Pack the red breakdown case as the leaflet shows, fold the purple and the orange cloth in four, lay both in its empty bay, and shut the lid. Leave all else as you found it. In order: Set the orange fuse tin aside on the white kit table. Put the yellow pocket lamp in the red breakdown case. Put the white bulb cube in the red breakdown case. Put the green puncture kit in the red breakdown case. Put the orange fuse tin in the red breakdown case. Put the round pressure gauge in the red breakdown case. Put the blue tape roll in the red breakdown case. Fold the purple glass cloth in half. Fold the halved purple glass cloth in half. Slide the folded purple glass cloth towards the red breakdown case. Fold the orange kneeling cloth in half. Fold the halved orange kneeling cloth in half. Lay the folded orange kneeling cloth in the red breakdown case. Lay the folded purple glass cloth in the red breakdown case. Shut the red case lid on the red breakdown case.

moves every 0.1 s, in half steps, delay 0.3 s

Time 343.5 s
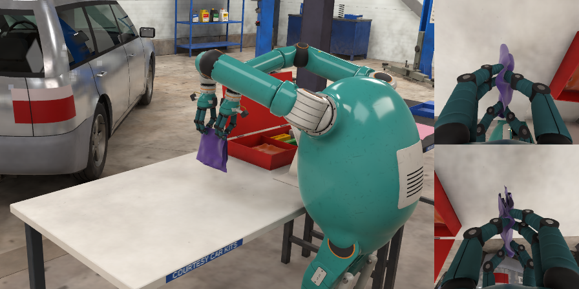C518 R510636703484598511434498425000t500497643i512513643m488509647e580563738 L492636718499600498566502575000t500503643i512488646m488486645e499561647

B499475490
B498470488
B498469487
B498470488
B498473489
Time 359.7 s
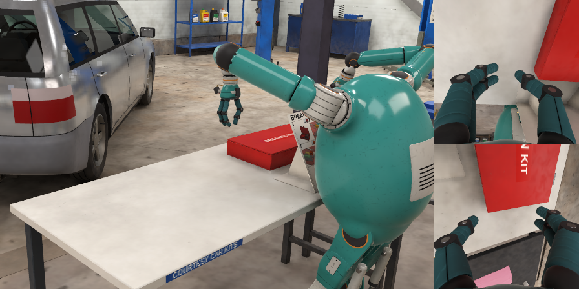C518 R634627810477594524435467568099t500441646i512558646m488558647e716562768 L516628725505600492571502570028t500523646i512478647m488478647e511557656

hold
hold
R500500500
hold
hold
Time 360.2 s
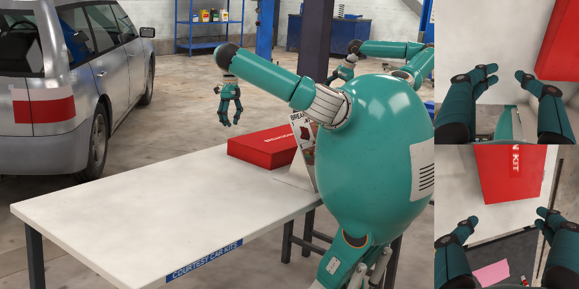C518 R635616812477595523435468568099t500441646i512558646m488558647e717561767 L516628725505600492571502570028t500523646i512478647m488478647e511557656

hold
hold
hold
hold
hold
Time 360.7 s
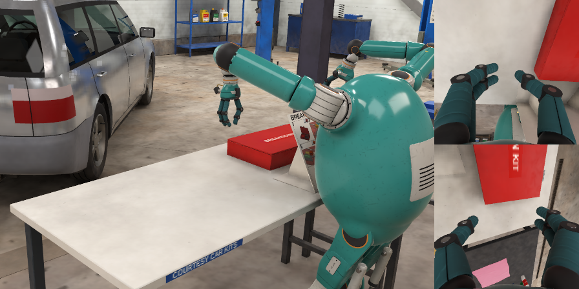C518 R635616812477595523435467568099t500441646i512558646m488558647e717561767 L516628725505600492571502570028t500523646i512478647m488478647e511557656

hold
hold
hold
hold
hold
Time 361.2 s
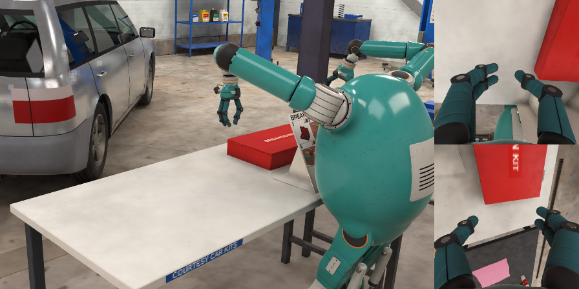C518 R635616812477595523435467568099t500441646i512558646m488558647e717561767 L516628725505600492571502570028t500523646i512478647m488478647e511557656

done
